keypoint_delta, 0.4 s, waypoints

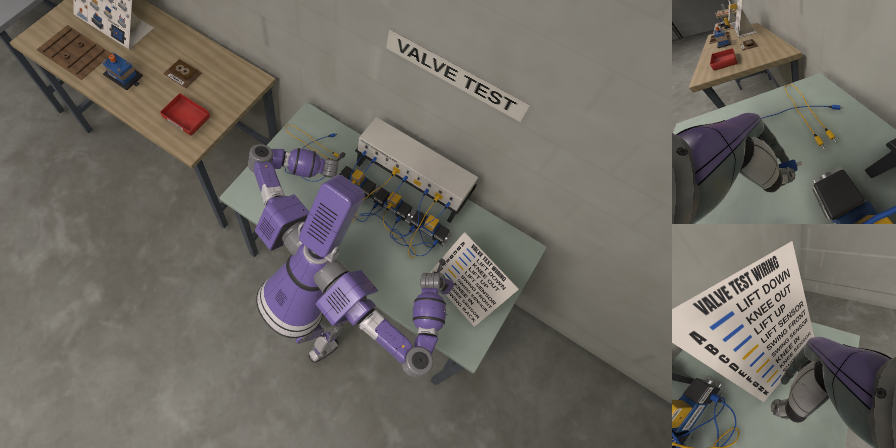R 459 1955 652, -11 78 61, 81 43 -40, 14, tips 15 26 124, 15 68 125, 6 43 74, -10 40 66. L 20 2053 1190, 38 91 15, 76 -22 -61, 1, tips 17 -36 124, 16 -59 125, 7 -45 63, -10 -43 56. Base. Camera 2198, 2 91 41, 100 -2 0

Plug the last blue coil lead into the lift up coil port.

R500500500504502499496498503t500500500i500500500m500500500r500500500 L518559470509493519514492511t503481492i504521491m500500500r500501501 B500500500
